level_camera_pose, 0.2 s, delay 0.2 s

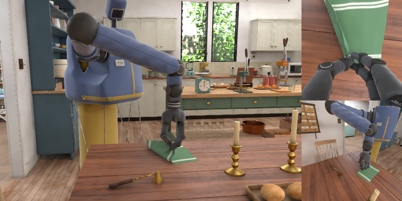R 101 391 1136, -2 100 0, 99 2 15, 0, tips 0 -5 176, 15 7 178, -15 2 177. Camera 464, 0 16 99, 100 0 0
R525598534498600500599502515000t500500500i500500500m500500500

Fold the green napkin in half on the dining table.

R535600534498600500599502487000t500520489i500483492m500486492
